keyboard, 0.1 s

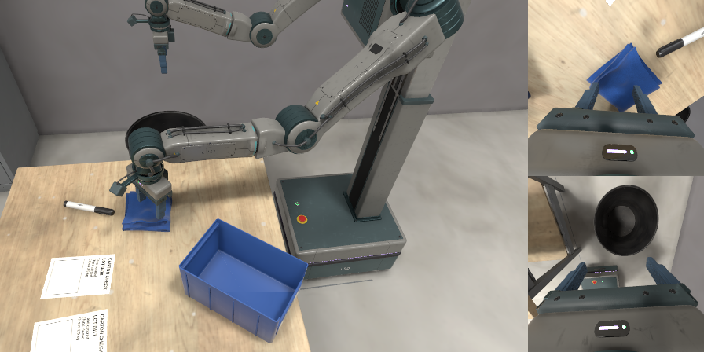R -299 759 1256, 0 100 0, -17 0 98, 110. L -228 798 632, -9 99 4, -75 -10 65, 62. Camera 1660, 5 73 69, 100 -8 0

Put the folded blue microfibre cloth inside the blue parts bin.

L> d2 w1 q4 j1
